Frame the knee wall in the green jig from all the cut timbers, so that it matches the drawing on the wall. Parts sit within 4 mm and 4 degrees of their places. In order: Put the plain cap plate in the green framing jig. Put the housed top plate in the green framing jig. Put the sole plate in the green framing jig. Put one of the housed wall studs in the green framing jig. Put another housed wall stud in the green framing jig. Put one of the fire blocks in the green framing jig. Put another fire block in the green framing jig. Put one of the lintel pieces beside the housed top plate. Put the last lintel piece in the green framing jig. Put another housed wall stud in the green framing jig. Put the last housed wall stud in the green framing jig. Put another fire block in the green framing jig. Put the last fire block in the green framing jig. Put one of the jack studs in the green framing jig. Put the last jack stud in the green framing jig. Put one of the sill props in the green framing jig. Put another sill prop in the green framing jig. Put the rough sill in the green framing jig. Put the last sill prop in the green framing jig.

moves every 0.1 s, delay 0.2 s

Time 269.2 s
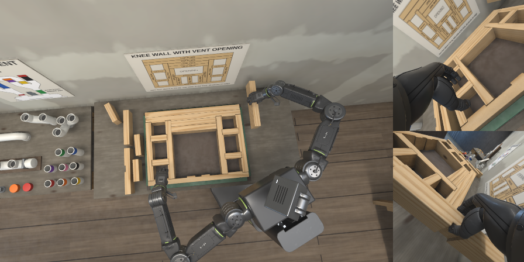C578 R590820360500600500401500486024t513519604i517556606m503556605r489555602l477555591e670757324 L459805246501600500501500400048t513491604i518430605m503431605r490430602l477428592e485768154

B500503499
B500509496
B500516494
B500522492
B500529489
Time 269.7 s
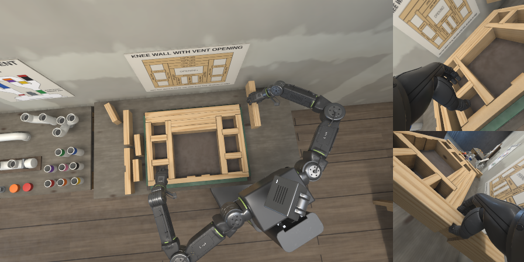C578 R589820360500600500401500487024t512520604i517556605m503556605r489556602l477555591e669757323 L458805246500600500501500400048t513491604i518430605m503431605r490430602l477428592e483768154

B501535487
B501540485
B500545483
B500549480
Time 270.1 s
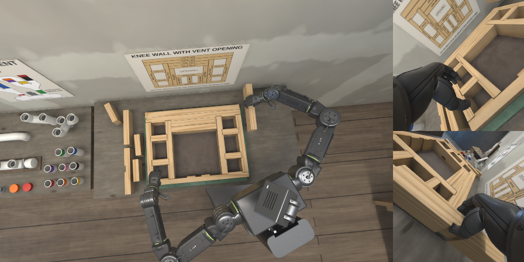C578 R583820354500600500401500490024t512520604i517556606m503556605r489556602l477555591e662757315 L448805245500600500498500400048t513491604i518430605m503431605r490430602l477428592e470768152

B501554479
B502558478
B502561477
B501563476
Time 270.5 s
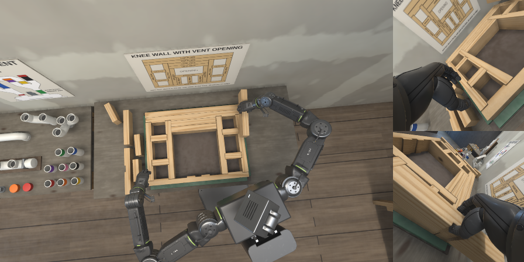C578 R571820343500600500400500497024t512520604i517556606m503556605r489556602l477555591e644757297 L429805243500600500491500400048t513491604i518430605m503431605r490430602l477428592e441768149

B501565475
B502567474
B502568474
B501568474
